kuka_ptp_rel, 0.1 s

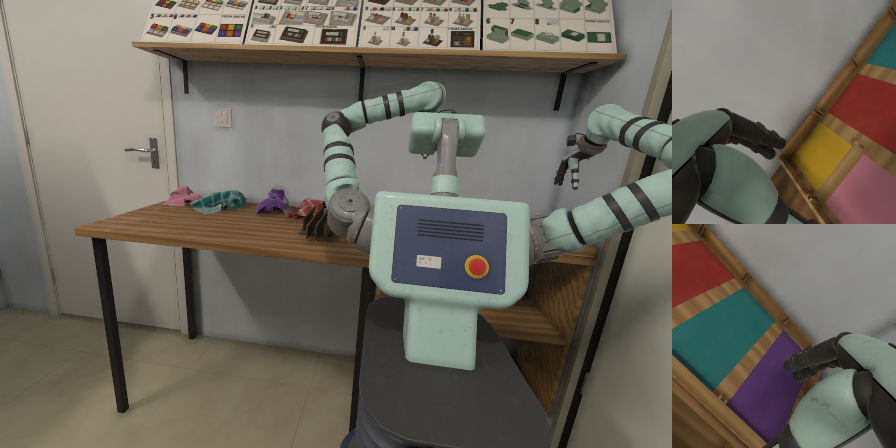R joints 82 147 -31 114 156 -84 38, 412 -396 1047, 0 0 -100, 100 0 0, 81, tips 13 -10 103, 18 89 104, 3 89 105. L joints 156 52 -73 95 139 -121 111, 497 13 1102, 4 4 -100, -99 14 -4, 81, tips 13 6 104, 18 -86 105, 3 -87 105. Torso joints 55. Base. Camera -661 153 1158, 96 12 -27, 14 -99 6

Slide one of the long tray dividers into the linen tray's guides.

L: PTP_REL {A1 -2.82, A2 2.68, A3 2.30, A4 3.35, A5 -1.77, A6 1.43, A7 -3.77}
L: GRIP(66.4)
L: SET_thumb({thumb_x -0.1, thumb_y 15.6, thumb_z -1.9})
L: SET_index({index_x 0.0, index_y -5.2, index_z -3.0})
L: SET_middle({middle_x 0.0, middle_y -0.3, middle_z -1.0})
